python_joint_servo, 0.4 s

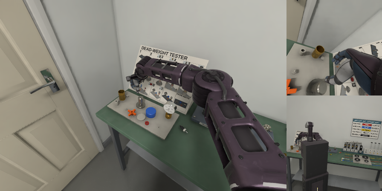R joints 97 17 -104 59 85 -49 29, 678 -36 110, 0 0 -100, 95 31 0, 46, tips 13 10 104, 20 68 105, 5 69 105, -8 34 56, -18 33 50. Torso joints 655. Base. Head -7 40. Camera 137 -12 506, 76 -10 -64, -12 -99 0
arm.servo_j([1.689, 0.294, -1.821, 1.025, 1.479, -0.858, 0.514])
arm.gripper.move(0.046)
arm.move_thumb(0.013, 0.010, 0.104)
arm.move_index(0.020, 0.068, 0.105)
arm.move_middle(0.005, 0.069, 0.105)
arm.move_ring(-0.008, 0.034, 0.056)
arm.move_little(-0.018, 0.033, 0.050)
torso.move(0.655)
base.move(0.000, 0.000, 0.000)
head.move(-0.125, 0.690)

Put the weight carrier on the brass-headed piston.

arm.servo_j([1.716, 0.376, -1.841, 1.177, 1.428, -0.855, 0.604])
arm.move_little(-0.017, 0.033, 0.050)
